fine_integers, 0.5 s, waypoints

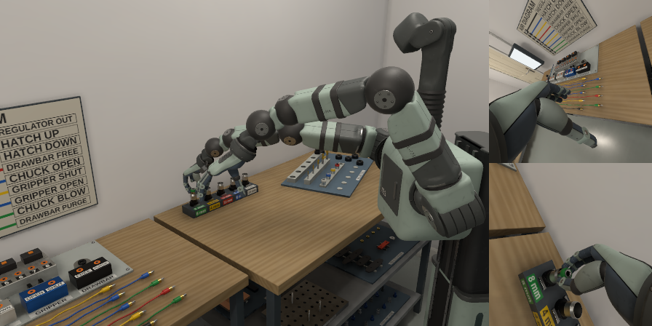R 714 -413 951, 0 -1 -100, 91 -42 0, 13, tips 13 24 104, 20 50 105, 5 50 105, -8 36 47. L 570 72 1155, 0 0 -100, -100 0 0, 81, tips 13 10 103, 18 -89 104, 3 -89 105, -11 -90 102. Base. Camera 508 998 1579, 1 -94 -35, -100 0 -3
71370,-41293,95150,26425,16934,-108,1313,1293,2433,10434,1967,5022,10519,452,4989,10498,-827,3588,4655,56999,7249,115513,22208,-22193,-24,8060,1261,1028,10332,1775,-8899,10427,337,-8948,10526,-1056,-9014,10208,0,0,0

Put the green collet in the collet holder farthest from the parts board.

71244,-41313,94873,26476,16957,-160,1730,1282,2295,10380,1978,5221,10548,460,5223,10531,-825,3592,4647,57030,7193,115499,22213,-22201,-12,8060,1259,1027,10332,1776,-8899,10427,337,-8948,10526,-1057,-9014,10208,-15,-14,1
